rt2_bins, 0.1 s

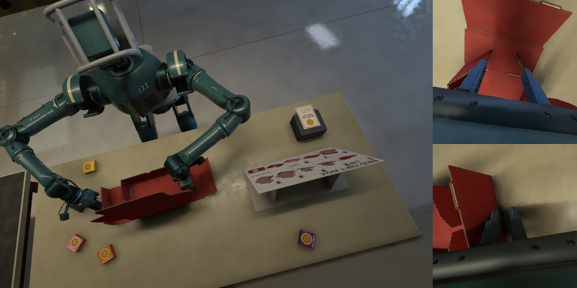R 500 -260 39, 39 37 -84, 8 -93 -37, 17. L 465 145 82, 1 1 -100, 100 8 1, 60. Base. Camera 691 304 962, -38 -1 -93, 20 97 -10

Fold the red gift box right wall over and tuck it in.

0 128 133 136 131 128 128 190 128 128 129 128 128 128 113 128 128 128
